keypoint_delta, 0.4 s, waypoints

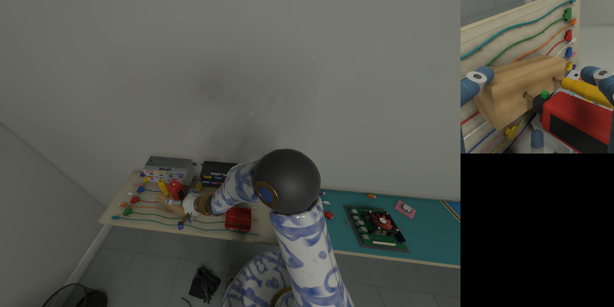R -218 640 321, -69 64 33, -29 -66 69, 111, tips 0 -63 147, 55 32 147, -55 32 147. Base. Head 25 45. Camera 753, 0 71 71, 100 0 0

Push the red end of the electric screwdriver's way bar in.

R481502496500503498498497504t500500500i500500500m500500500 B500500500
